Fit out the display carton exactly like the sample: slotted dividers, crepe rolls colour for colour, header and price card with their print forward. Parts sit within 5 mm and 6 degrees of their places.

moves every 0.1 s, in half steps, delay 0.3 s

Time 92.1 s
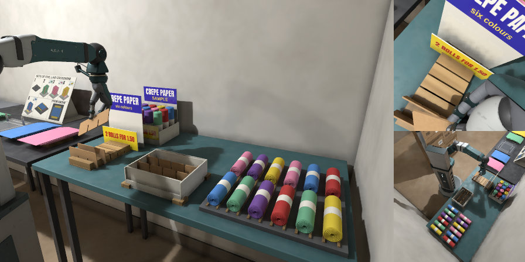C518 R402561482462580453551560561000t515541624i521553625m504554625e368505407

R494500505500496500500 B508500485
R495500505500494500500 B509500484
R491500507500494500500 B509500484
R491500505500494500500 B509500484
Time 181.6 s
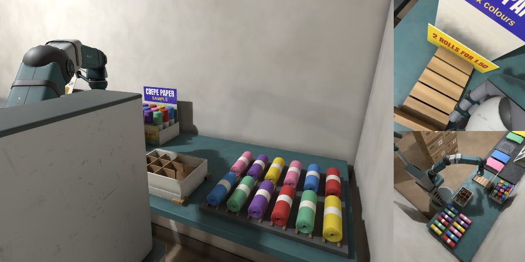C518 R402566478460580455553560559011t515534624i521560625m504560626e419508393

R482500503500498500500 B495500497
R486500503 B496500497
R490500502 B496500498
R491498499
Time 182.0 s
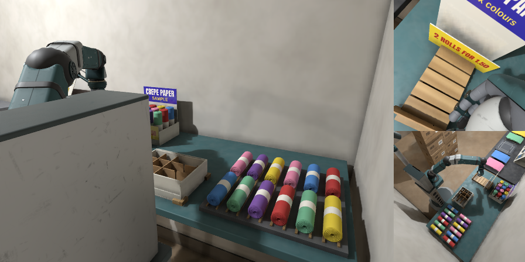C518 R401566478460580455553560560011t515534624i521560625m504560626e420509393

R491500499500498500500 B498500500
R492500501
R496500500
hold
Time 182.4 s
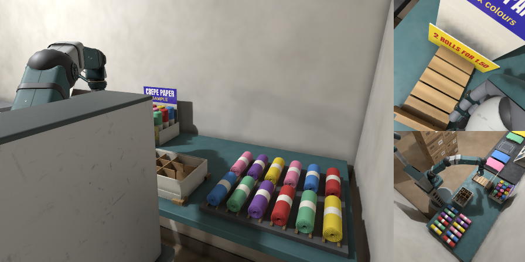C518 R401566478460580455553560560011t515534624i521560625m504560626e421510393

hold
hold
R497502499507500501500
R494506496513500501500
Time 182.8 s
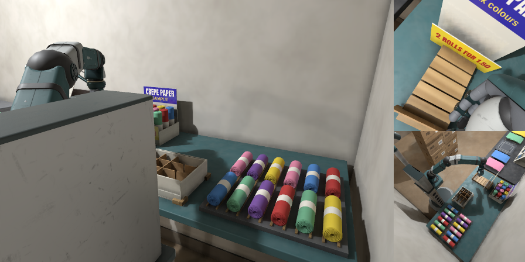C518 R401566478460580454553560560011t515534624i521560625m504560626e421510393

R491508493523502504500
R490510491527502504500
R489510489530502505500
R490512491533502506500
